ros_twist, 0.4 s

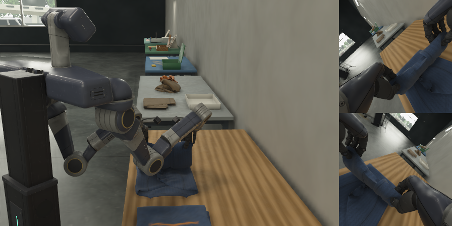R 584 -108 976, 3 10 -99, 54 84 10, 5, tips 16 40 123, 20 61 126, 4 59 125, -13 55 122, -28 55 109. L 449 29 976, 10 3 -99, -84 -54 -10, 1, tips 17 -44 122, 20 -61 126, 4 -58 125, -13 -53 122, -27 -55 109. Base. Camera -613 -1036 1572, 73 63 -28, 65 -76 1

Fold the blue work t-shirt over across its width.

right_twist: {linear: {x: -0.003, y: -0.004, z: -0.007}, angular: {x: 0.00, y: 0.00, z: 0.00}}
right_gripper: {position: 0.000}
right_thumb: {thumb_x: 0.000, thumb_y: 0.000, thumb_z: 0.000}
right_index: {index_x: 0.000, index_y: 0.000, index_z: 0.000}
right_middle: {middle_x: 0.000, middle_y: 0.000, middle_z: 0.000}
right_ring: {ring_x: 0.000, ring_y: 0.000, ring_z: 0.000}
right_little: {little_x: 0.000, little_y: 0.000, little_z: 0.000}
left_twist: {linear: {x: -0.005, y: -0.004, z: -0.006}, angular: {x: 0.00, y: 0.00, z: 0.00}}
left_gripper: {position: 0.000}
left_thumb: {thumb_x: 0.000, thumb_y: 0.000, thumb_z: 0.000}
left_index: {index_x: 0.000, index_y: 0.000, index_z: 0.000}
left_middle: {middle_x: 0.000, middle_y: 0.000, middle_z: 0.000}
left_ring: {ring_x: 0.000, ring_y: 0.000, ring_z: 0.000}
left_little: {little_x: 0.000, little_y: 0.000, little_z: 0.000}
cmd_vel: {linear: {x: 0.000, y: 0.000}, angular: {z: 0.000}}
